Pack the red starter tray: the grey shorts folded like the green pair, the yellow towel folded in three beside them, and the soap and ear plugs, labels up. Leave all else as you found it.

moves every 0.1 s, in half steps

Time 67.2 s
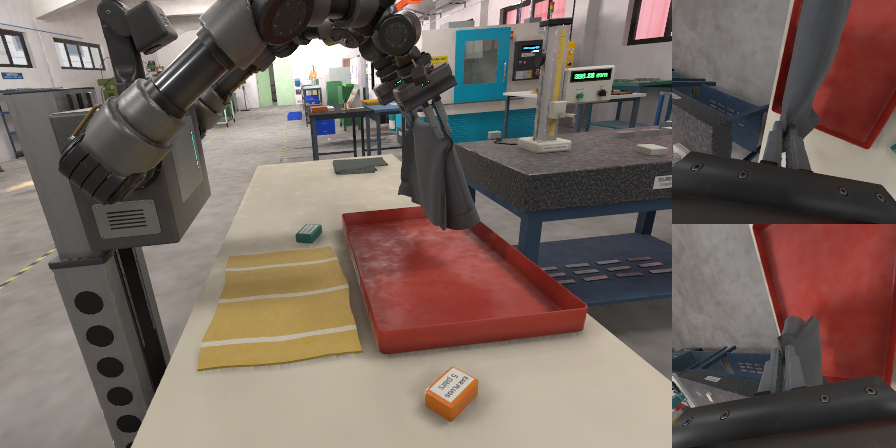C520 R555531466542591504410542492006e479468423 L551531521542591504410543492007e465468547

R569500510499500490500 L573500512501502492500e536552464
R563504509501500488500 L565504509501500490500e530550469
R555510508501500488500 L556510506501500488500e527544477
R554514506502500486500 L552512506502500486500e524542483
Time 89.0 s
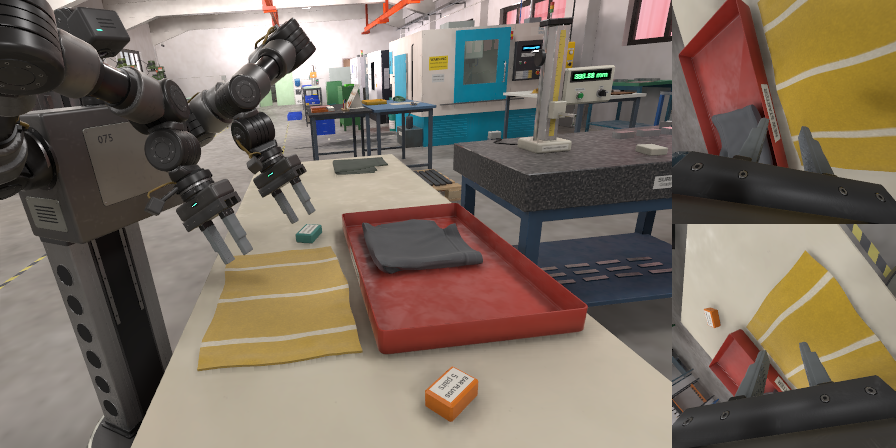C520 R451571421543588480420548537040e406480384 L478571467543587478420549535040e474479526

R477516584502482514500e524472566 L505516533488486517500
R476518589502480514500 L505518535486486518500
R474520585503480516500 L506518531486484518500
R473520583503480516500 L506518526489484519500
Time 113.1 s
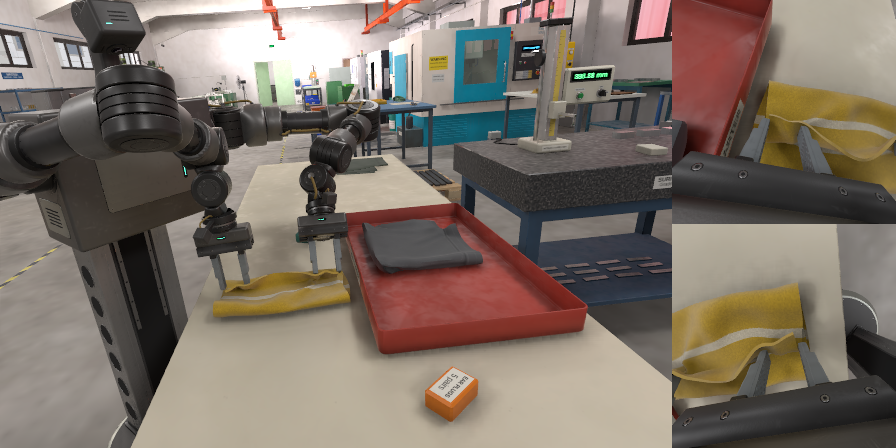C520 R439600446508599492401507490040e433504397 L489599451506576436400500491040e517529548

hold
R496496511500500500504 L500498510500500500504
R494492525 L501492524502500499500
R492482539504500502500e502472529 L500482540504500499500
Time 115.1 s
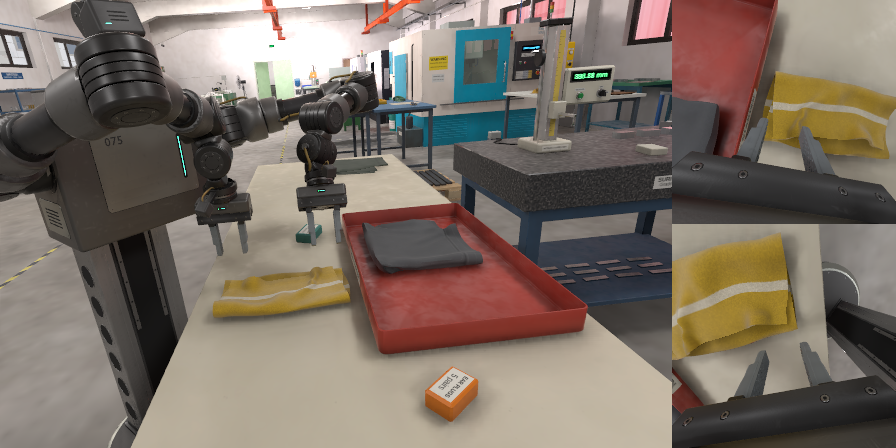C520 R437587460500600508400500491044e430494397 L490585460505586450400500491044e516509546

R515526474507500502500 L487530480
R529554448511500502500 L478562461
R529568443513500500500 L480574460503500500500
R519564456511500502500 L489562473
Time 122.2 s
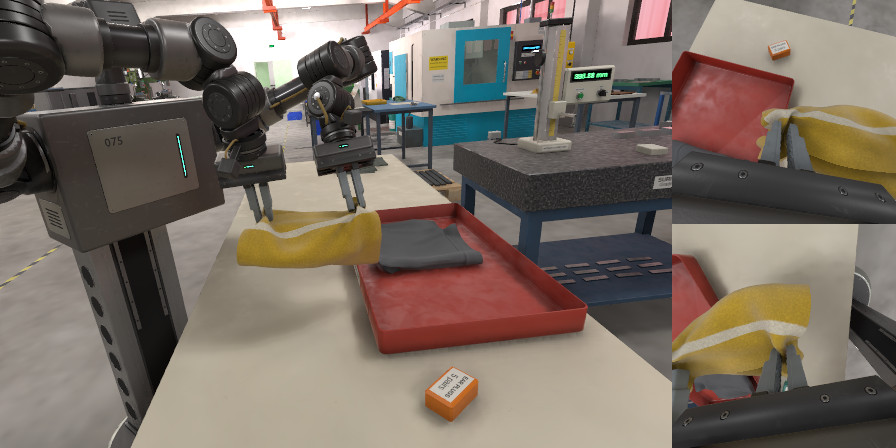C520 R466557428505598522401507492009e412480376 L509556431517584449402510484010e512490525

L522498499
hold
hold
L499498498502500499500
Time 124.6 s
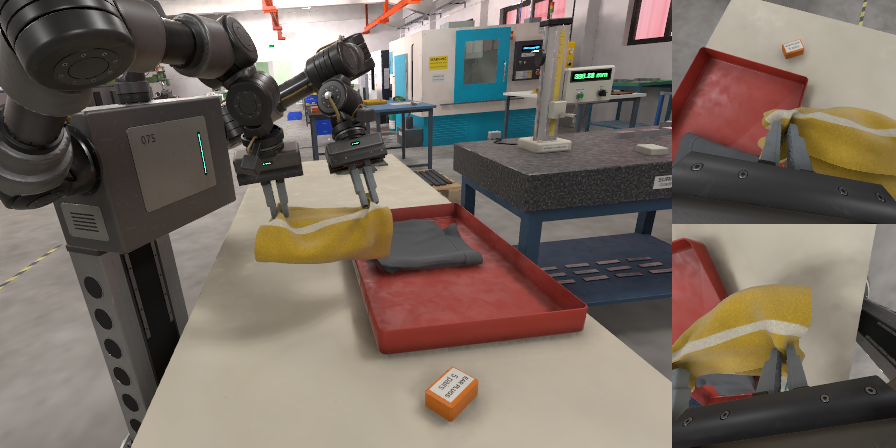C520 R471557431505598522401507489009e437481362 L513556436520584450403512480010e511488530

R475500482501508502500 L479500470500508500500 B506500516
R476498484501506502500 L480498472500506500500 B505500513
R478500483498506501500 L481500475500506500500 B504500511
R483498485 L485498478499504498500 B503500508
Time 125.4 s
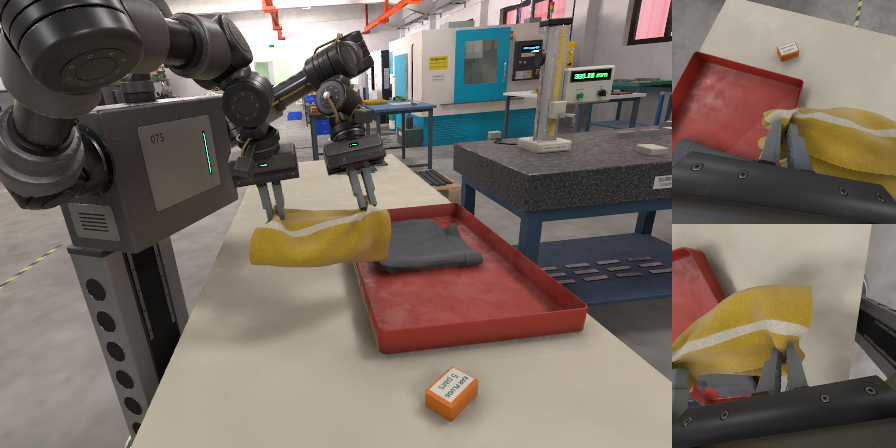C520 R469557429505598522401507491009e440481358 L512556433519584449402511482010e510487527

R496498495500502500500 L499498496499502498500
L499498498
hold
hold
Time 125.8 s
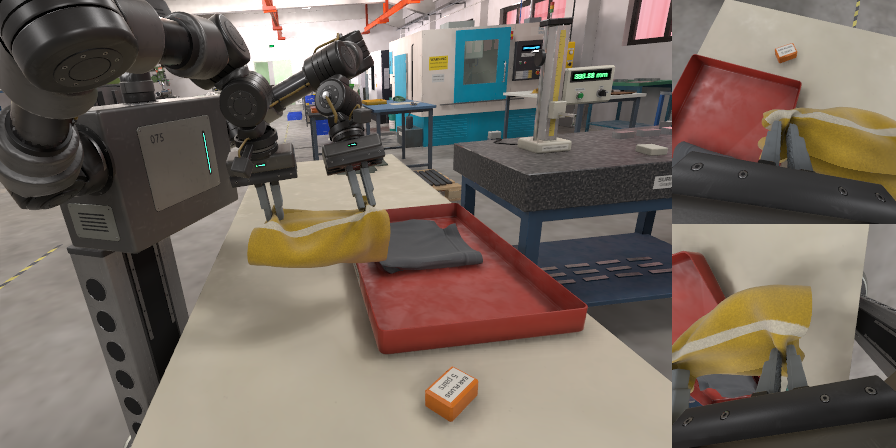C520 R469557428505597522401507492009e439481357 L512556432519584449402512483010e510487527

hold
L500500500500500500500
hold
hold
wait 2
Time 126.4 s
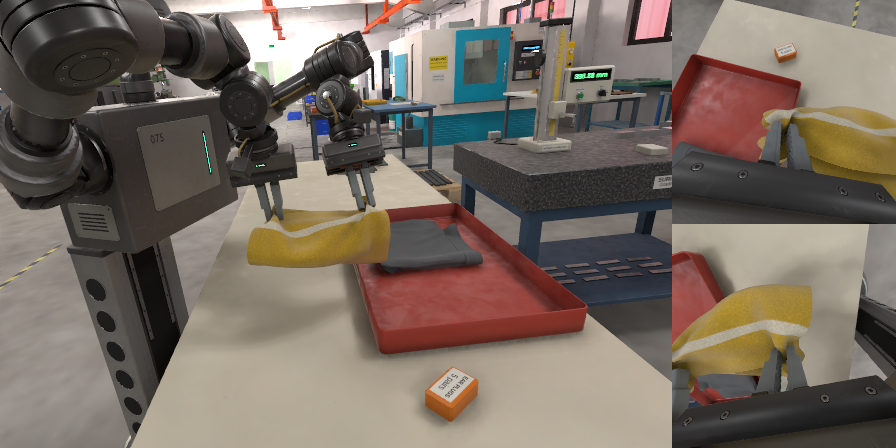C520 R469557428505597522401507492009e439481357 L512556432518584449402511484010e510487526

R539500496 L539500496
R578502492 L578502492
R598504489 L602506492501498497500
R601506490 L603506491
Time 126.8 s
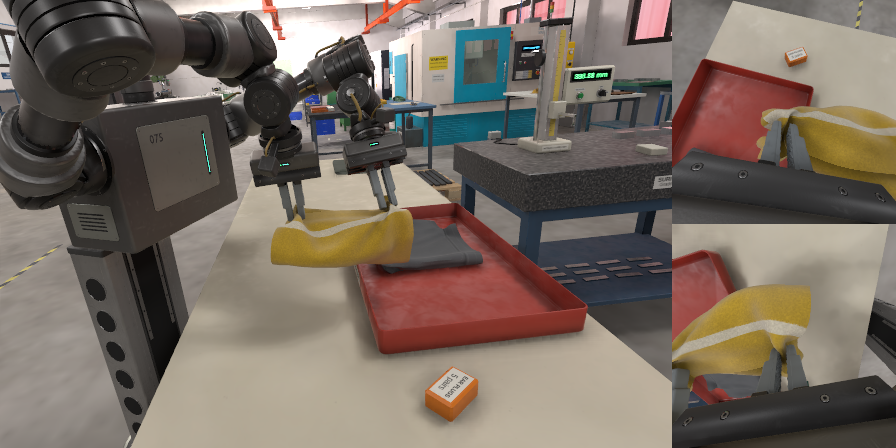C520 R479557427505597522401507492009e443483360 L521556431518584449402511484010e511490527

R596504490 L597502492
R594502489e532498546 L595500491
R595506491497502497500 L596508490500498496500
R599512491 L601514490
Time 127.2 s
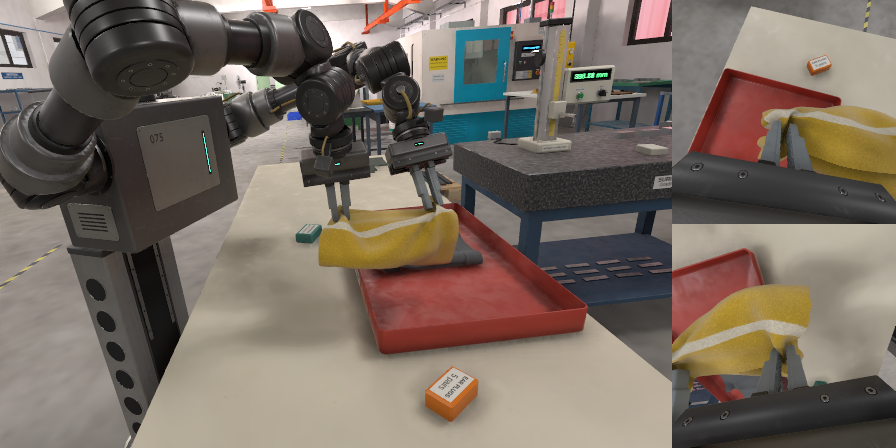C520 R499558425505598522401506492009e451483370 L542557429519584450402512483010e512494522

R603516490497500497500 L603516491499498496500
R600520488499500496500 L601518490499498496500
R589532493496502495500 L589530493
R575548496495502498500 L576546497
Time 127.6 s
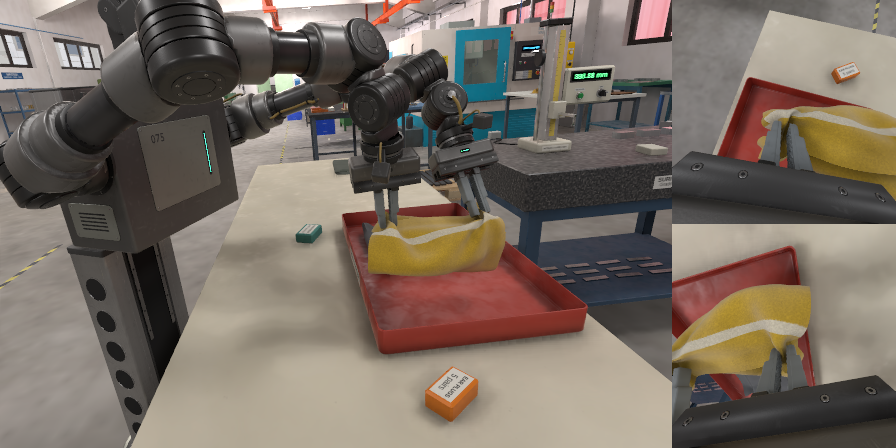C520 R520562423506598520401508492009e460488383 L563561426520584450402513483010e512500511

R555568503 L556566503
R534580511 L536578510
R515576522 L515574524500500500500
R502562533498498501500 L502560535499502503500
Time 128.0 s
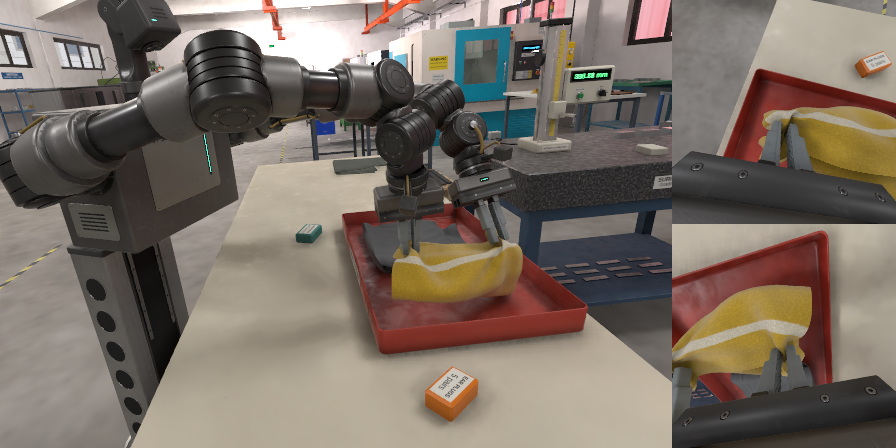C520 R530578425506598518401508492009e466498392 L573577428520584450402513483010e513511508

R496554540499498503500 L496550540500502504500
R493554545500500504500 L494552543500502504500
R495562544500500504500 L495560544500504506500
R494562543500500504500 L496560542498506507500
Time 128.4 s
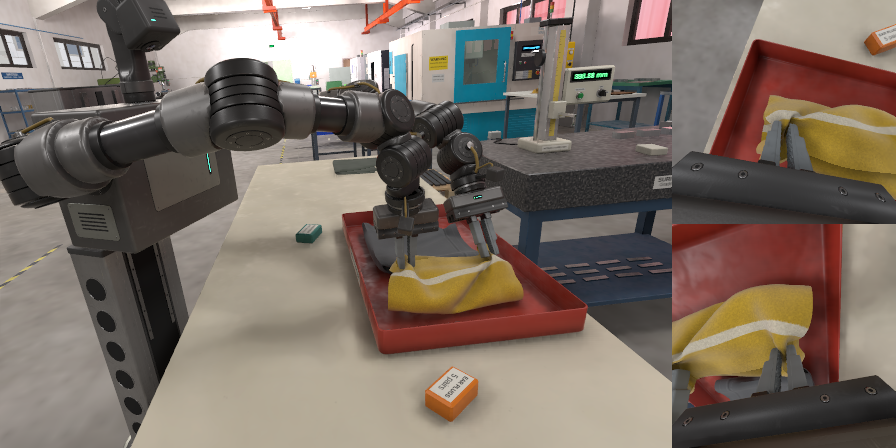C520 R529589433503598518400505492009e470506398 L572588437516585449402510485010e516517516

R495540527 L498538529
hold
R498500501
L499498496
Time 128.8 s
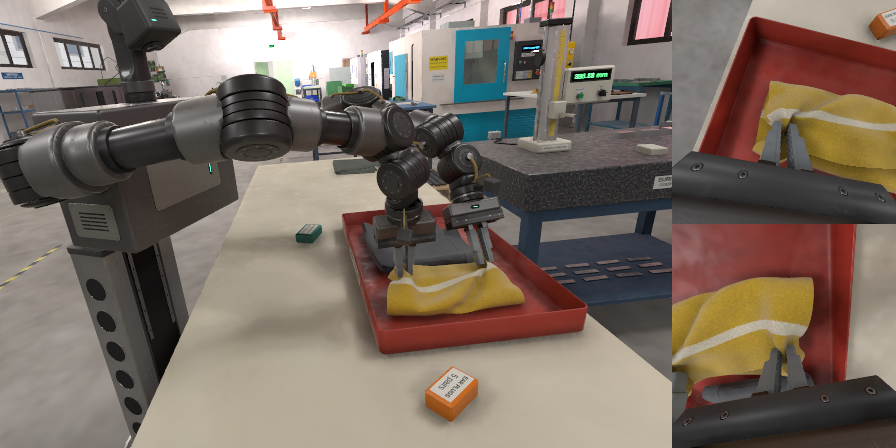C520 R529594437502598518400504492009e471510400 L572593441513584448401507487010e517520519

hold
hold
hold
R498498501 L501498502
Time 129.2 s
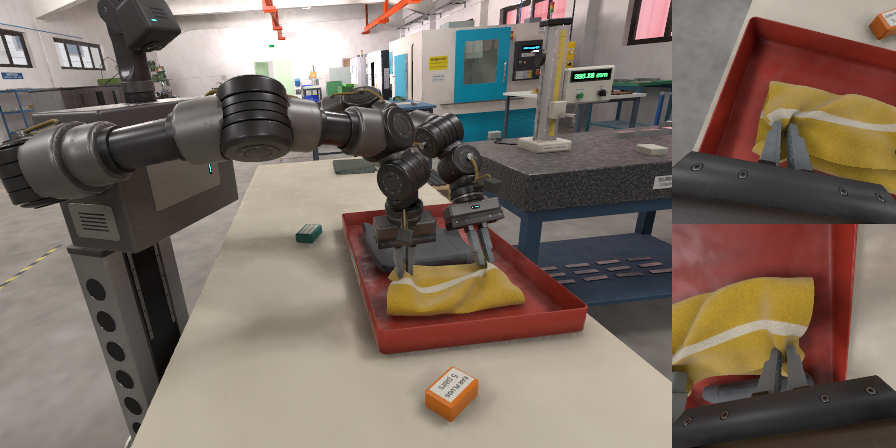C520 R529594437502598518400504492009e471510400 L572594441513584448401508487010e517520519

R499498503 L501498504
hold
hold
hold
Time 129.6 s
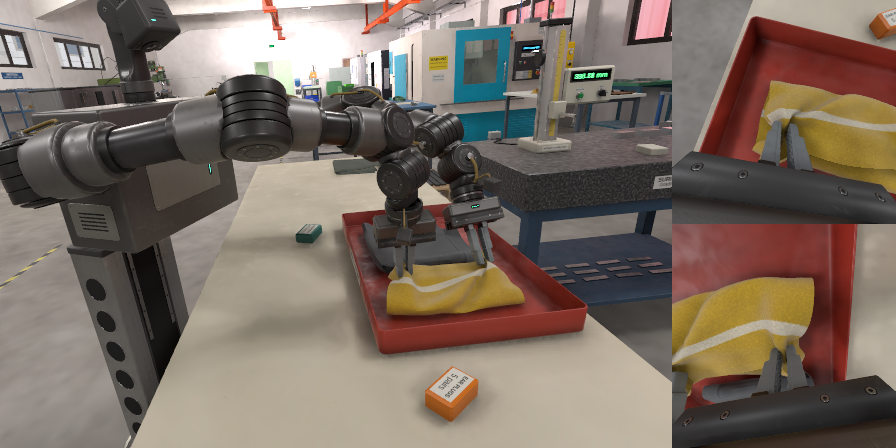C520 R529594437502598518400504492009e471510401 L572593441513584448401507487010e517520520

hold
R495510517499498503500 L497510516501502504500
R495520534500498504500 L497522533503504508500
R496524542500498506500 L498528539503504509500
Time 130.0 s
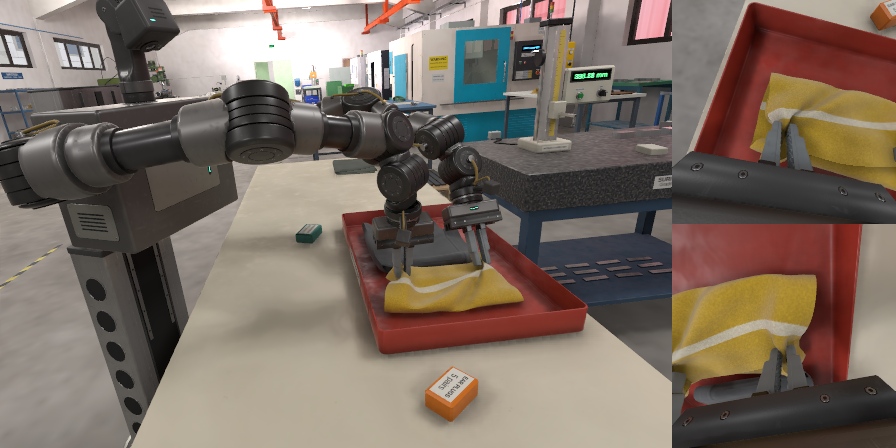C520 R528596440501598517400503491009e472512404 L571596444511585449401505488010e517520521

R496522536500500504500 L498524535503504508500
R495524521499500503500 L497524520502504506500
R496526506 L498524507502504506500
R499524498 L499522496
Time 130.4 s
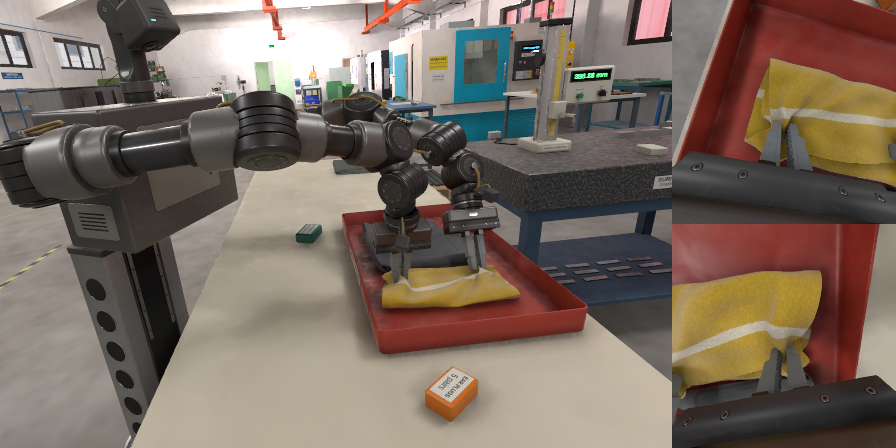C520 R528601445499599517400500491009e473516410 L571601449505586450400500491009e517523521

R502520495 L502518495
L501512497
R499504498
R499504498
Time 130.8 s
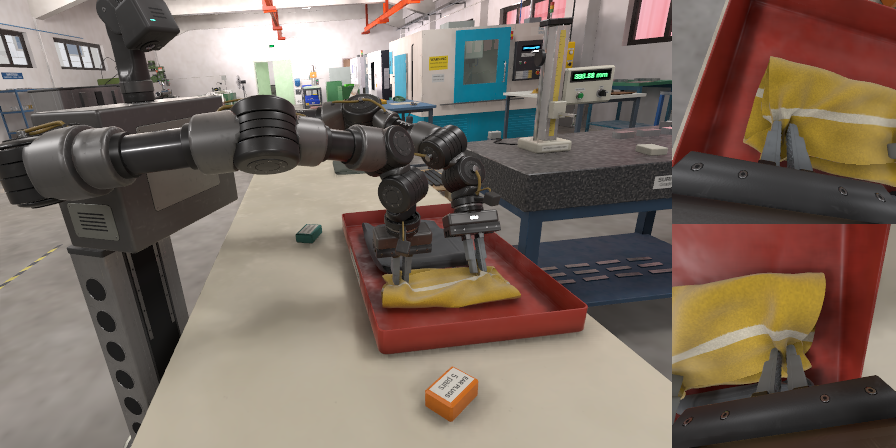C520 R528603445499599517400501491009e473517410 L571603449504586450400500491009e517525519

hold
R497504499501500502508 L500506500502500499510
R496502500 L503504501502500499508
R494500500500500500515 L507502502500500500515
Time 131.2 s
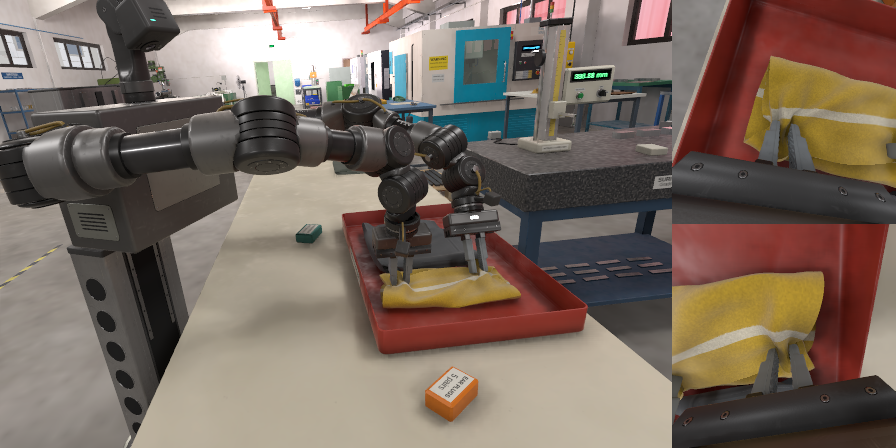C520 R528603445498598517400500491023e473517410 L572603449505587450400500491017e517525519

R492500501e498490488 L509502501
R491500499500500500507e498488488 L509502501500500500514
R489500498 L507502502
R491500499500500500507 L509502501500500500507
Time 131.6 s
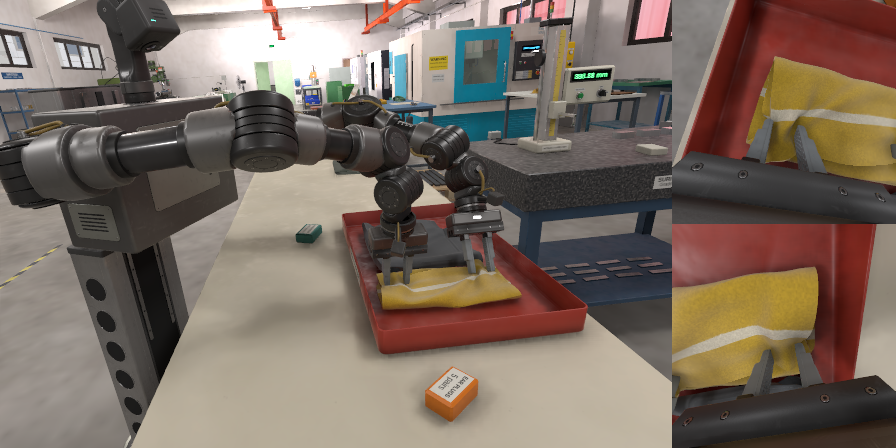C520 R526603445499598517400500491037e472515407 L573603449504586450400500491037e517525518

R491500499 L511500500
R491502499501500502508 L508502499500500500508
R491502499 L509502501
R491500499500500500500 L509502501
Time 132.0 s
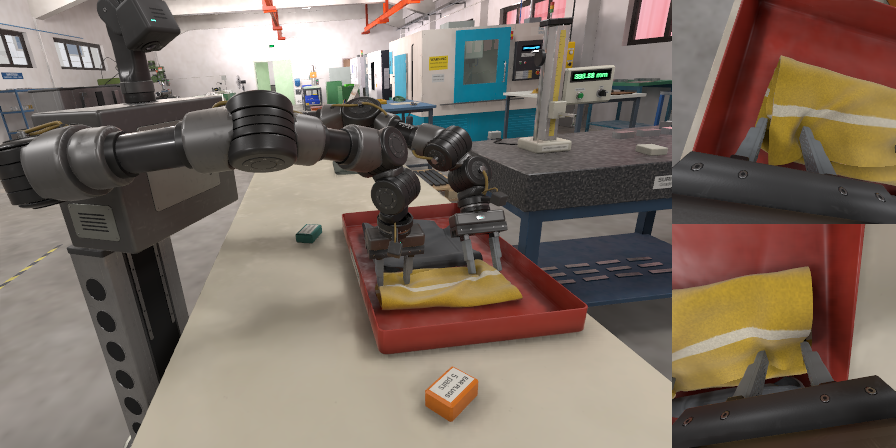C520 R524604445498598518400500491046e472515405 L575603449504586450400500491046e516526515

R491500499 L509500501
R491500499 L509500501
L506500500
hold
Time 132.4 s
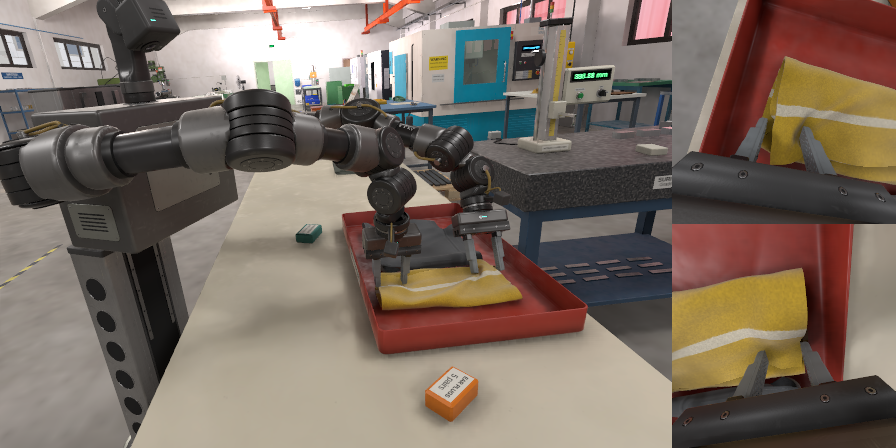C520 R523603444499598517400501491046e472515403 L576603449504586450400500491046e516527513

R498502501 L502500499
hold
R498500501 L502498499
R497490499 L503490501
R498474501 L502476506
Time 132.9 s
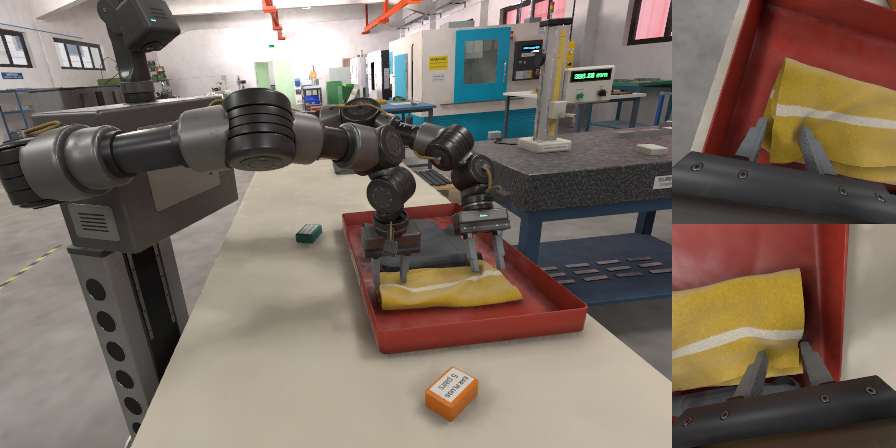C520 R522603444499598517400500491046e472514402 L577602449504586450400500491046e516527513

R499446503 L497452516501498497500
R496420508 L486428526502496493500
R492404514 L472410534500494489500
R487408518 L462414535500494489500
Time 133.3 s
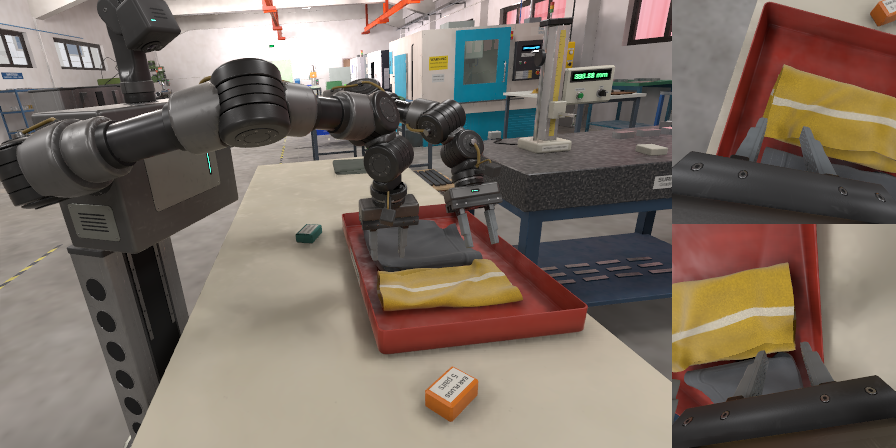C520 R521586446499598517400501491046e470505402 L573587455511586451401506488046e518515527

R492442512 L473444525502496493500
R497478503
hold
hold
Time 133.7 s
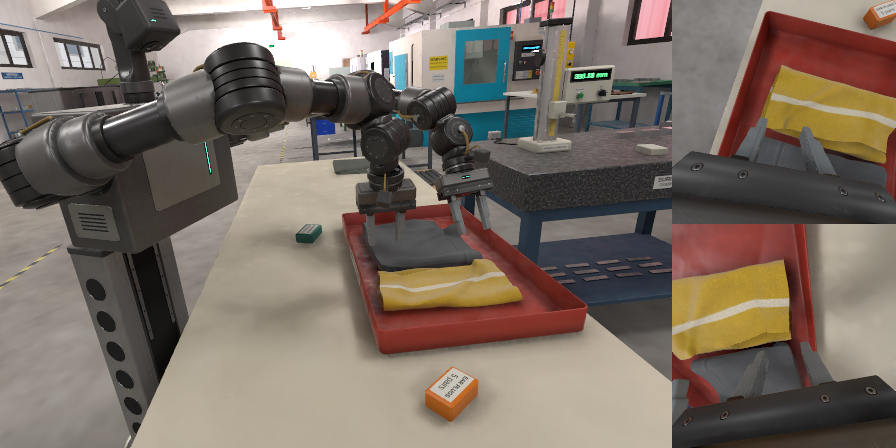C520 R521581447499598517400500491046e469500403 L571582457513587452401508487046e517510535

hold
hold
L496498501
R498500501
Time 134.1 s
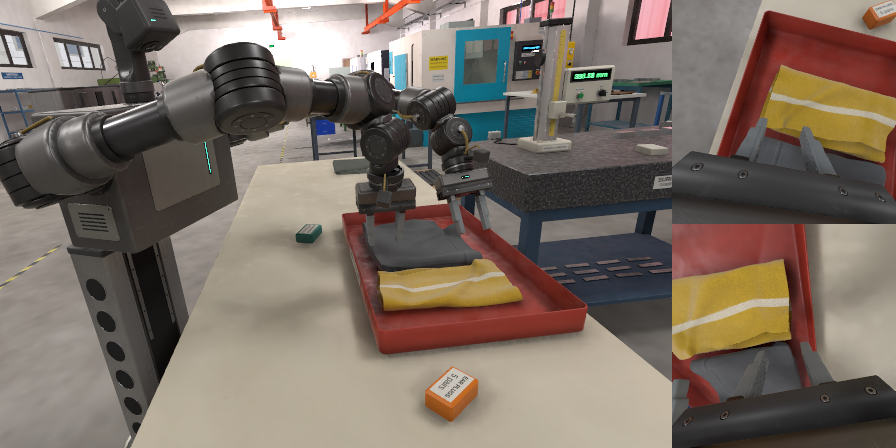C520 R521581447499598517400500491046e469500403 L571582457513586452401508487046e517510535

L497500499
hold
L498498501
hold
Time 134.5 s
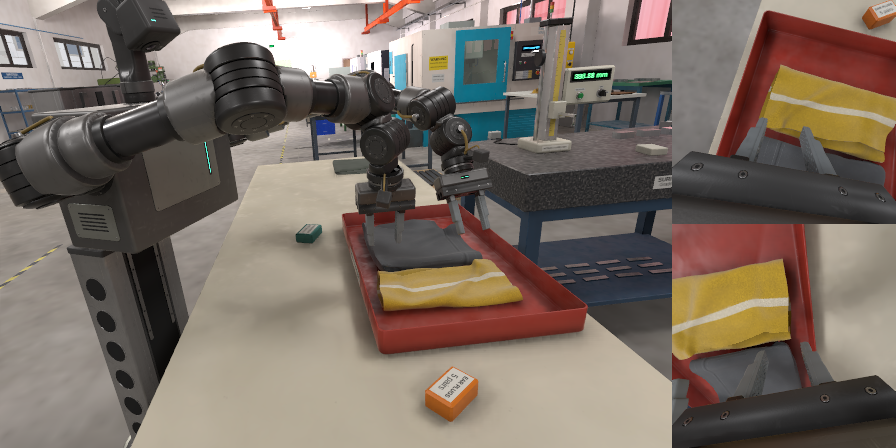C520 R520581448499598517400500491046e469500403 L571582457513586452401508487046e517510535

B500500503
B500500513
R500500500 B500500526
L499500504 B500500540
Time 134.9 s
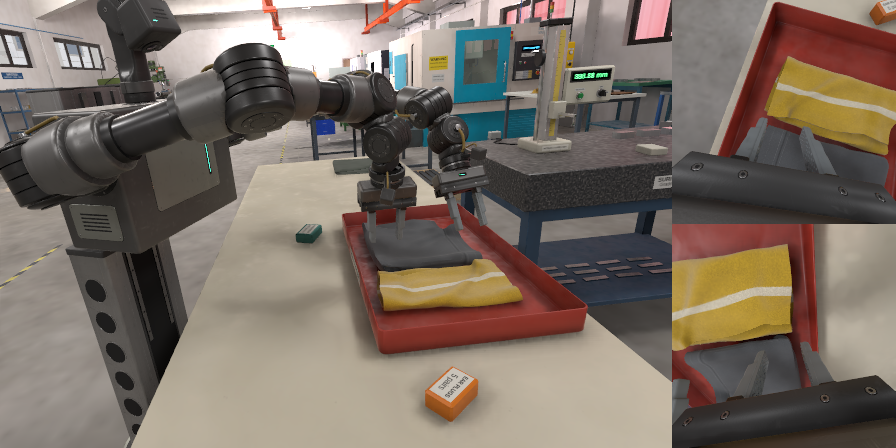C520 R522581454498598517401500486046e472500406 L572582466516587453402508482046e515510540

R500500506 L500500506 B500500553
B500500563
L501498504 B500500569
L498498502 B500500574
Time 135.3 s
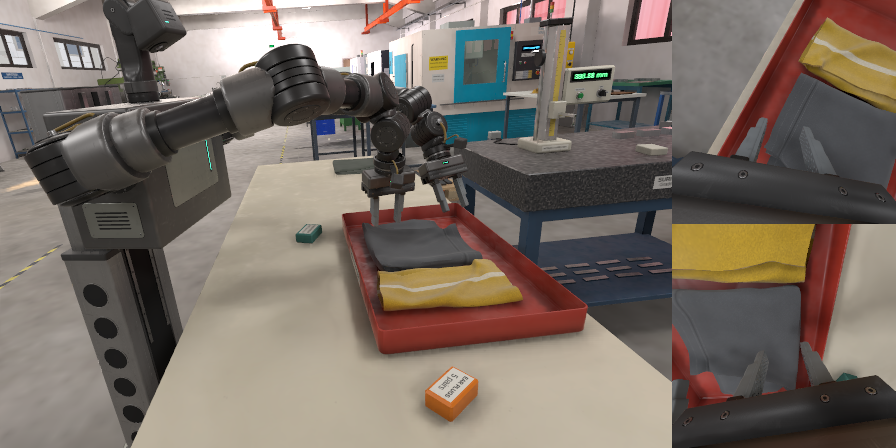C520 R525581480495598517405500468046e483500422 L571582502524587456407508464046e503510562

R500498500 B500500578
B500500577
B500500574
R498500500 B500500569
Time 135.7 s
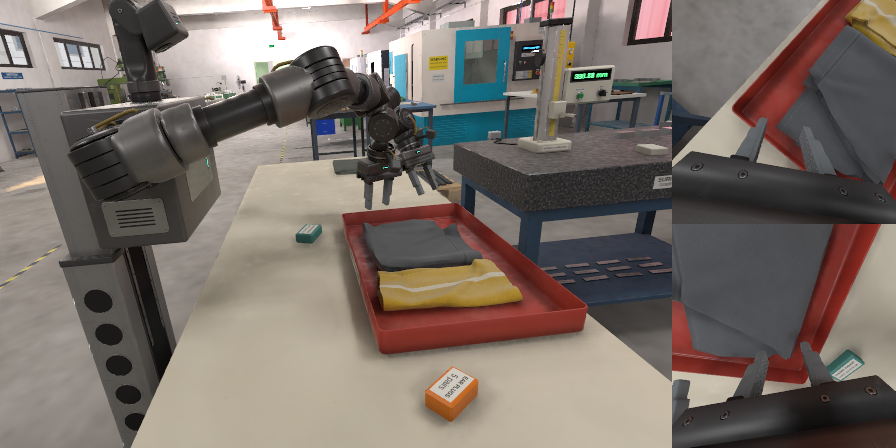C520 R522581508491598515413500450046e494500446 L564582538532586461416508447046e483510586

B500500560
B500500549
R501500496 L501500496 B500500537
B500500524
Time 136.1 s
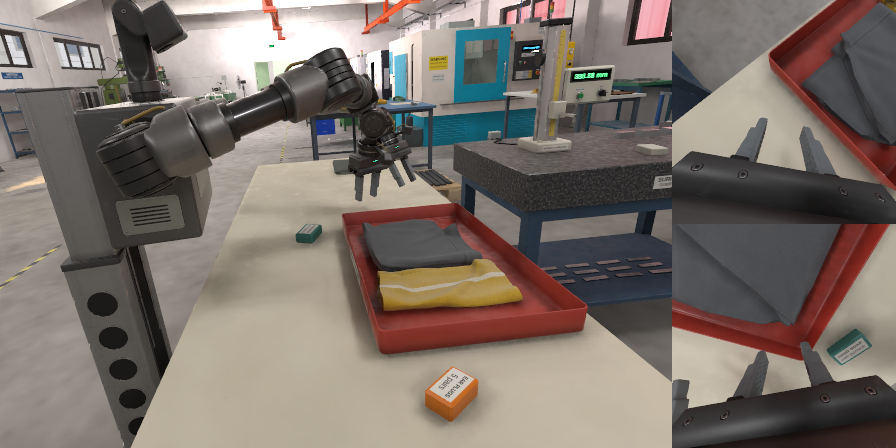C520 R516581530489599513423500437046e498500463 L552582566538586467425508434046e466510600

L503500497 B500500510
R501500494 L503498495
hold
R500498498
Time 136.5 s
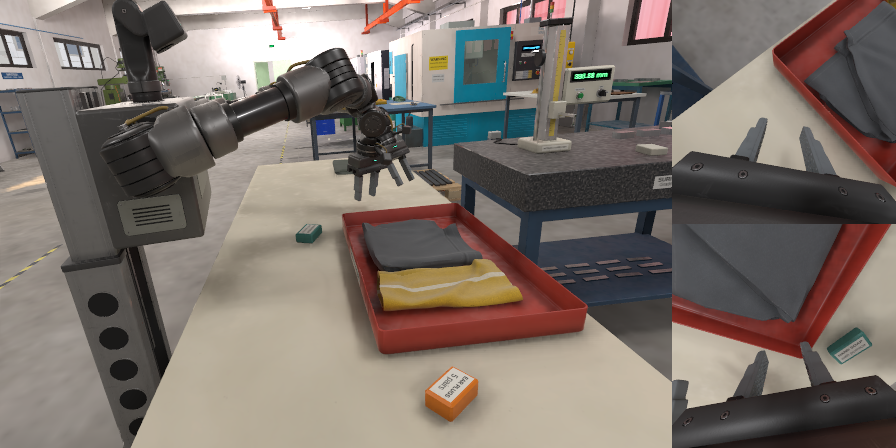C520 R516581530489598513423500436046e499500464 L552582567538586468426508433046e464510601

hold
hold
R500500500
hold
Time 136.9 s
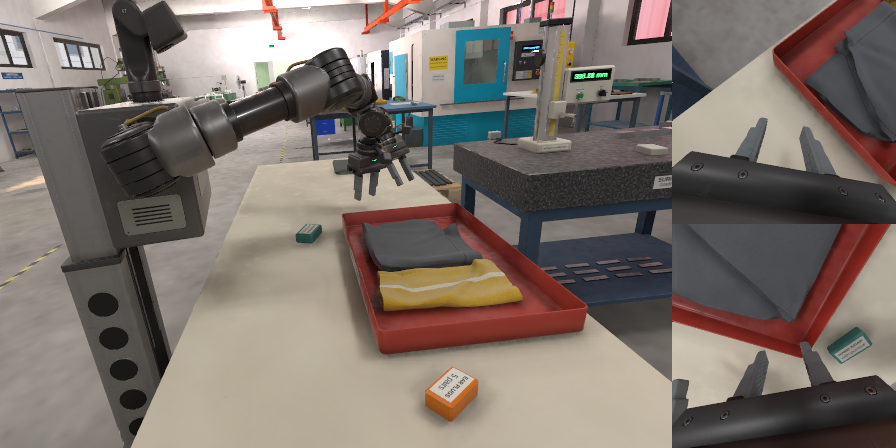C520 R516581530489598513423500436046e499500464 L552582567538586468426508433046e464510601

hold
hold
hold
R462502495497486495519
R426504492496470493539
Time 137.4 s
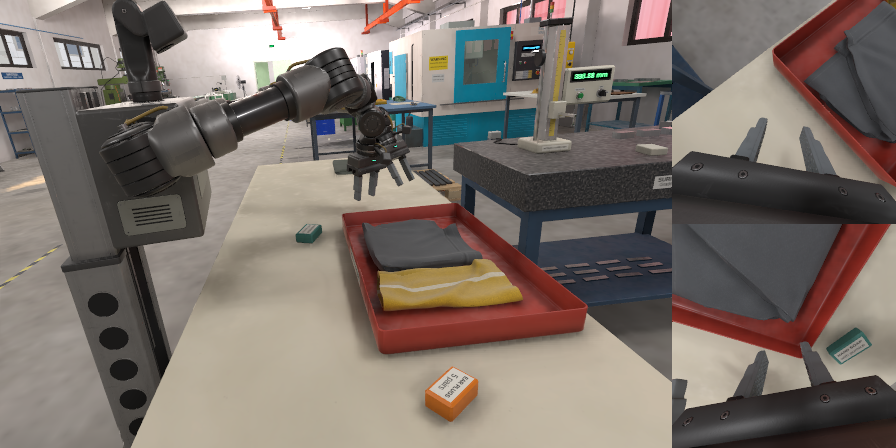C520 R516581530489599513423500436046e499500464 L552582567538586468426508433046e464510601

R408504489494464490500
R408506489494464492540
R407506491494464492540
R409508492494464492527
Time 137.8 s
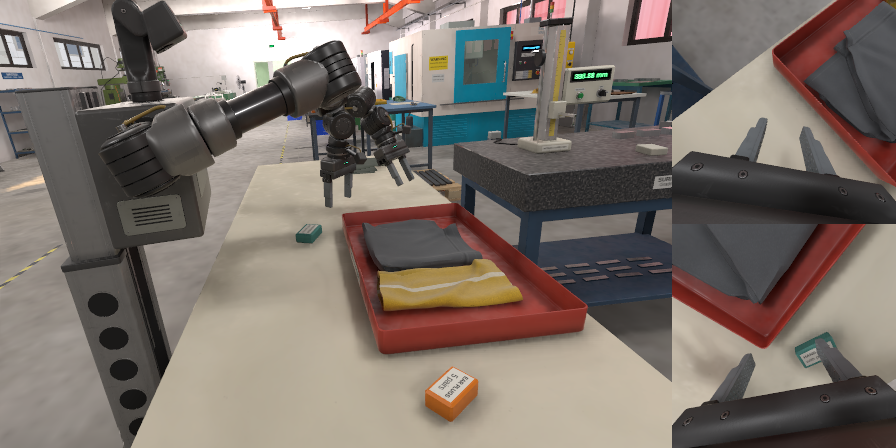C520 R495582528494600506445502416091e498496464 L552582567538586468426508433046e464510601

R407520491494464492500e480490530
R408536489494464492500e478500538
R430550493494472492500
R456554495495480495500
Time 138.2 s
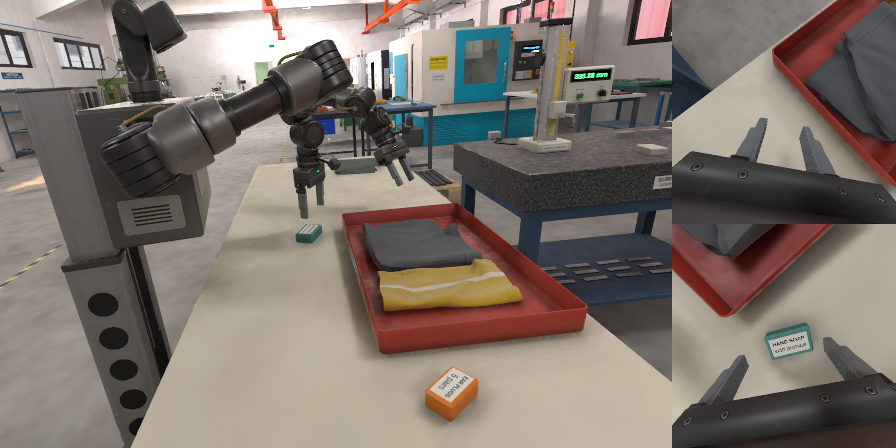C520 R478587526499600502465501406104e494496471 L552582567538586468426508433046e464510601

R480538497
hold
hold
hold
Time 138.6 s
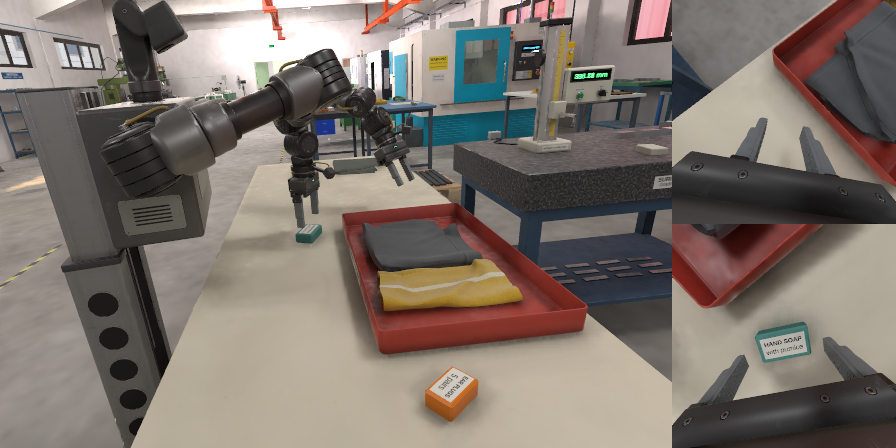C520 R475594526500600500471500404104e493499473 L552582567538586468426508433046e464510601

hold
hold
R502500500
R504502499
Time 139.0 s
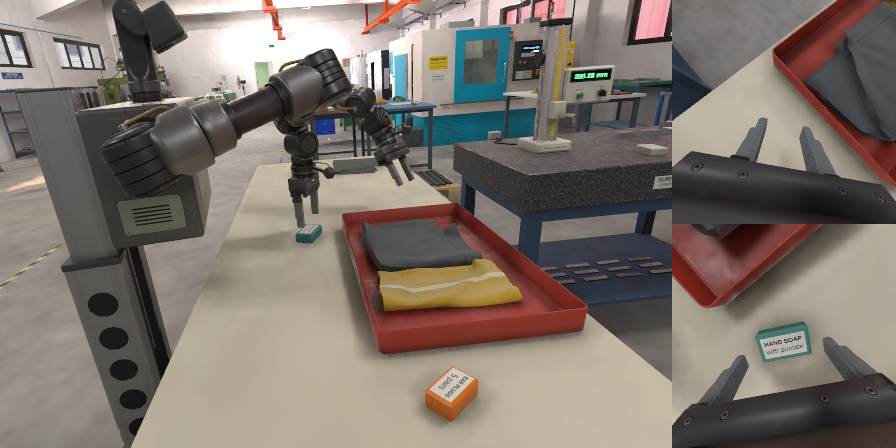C520 R475594526500600500471500404104e493499473 L552582567538586468426508433046e464510601

hold
hold
hold
R498528501
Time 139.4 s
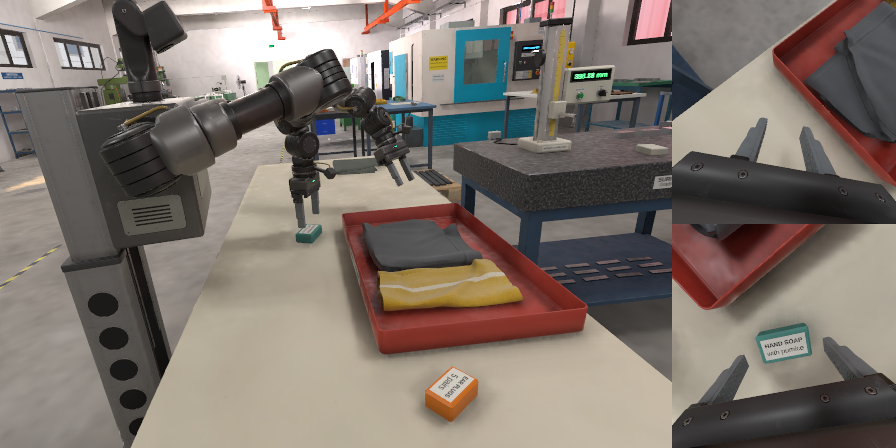C520 R475594526500600500471500404104e494500473 L552582567538586468426508433046e464510601

R496554501500502500500
R498556501
R500538500
R500524498
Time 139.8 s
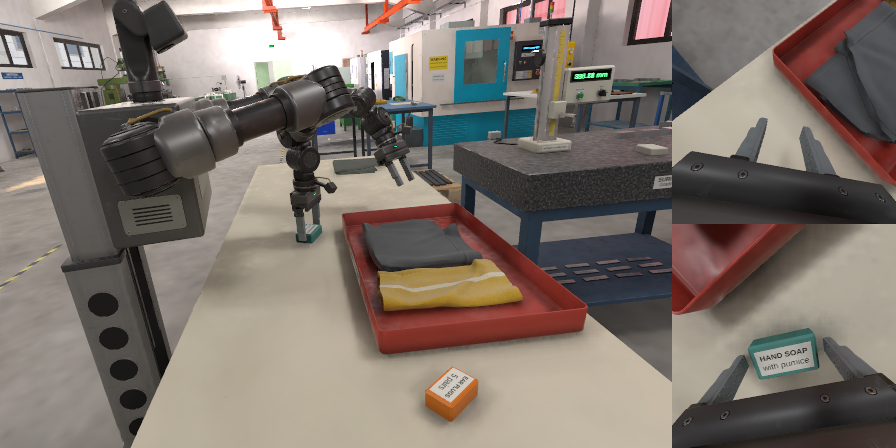C520 R475604526500600500470500405104e494507475 L552582567538586468426508433046e464510601

R500516500
R500508500
hold
hold
R500500500500500500497
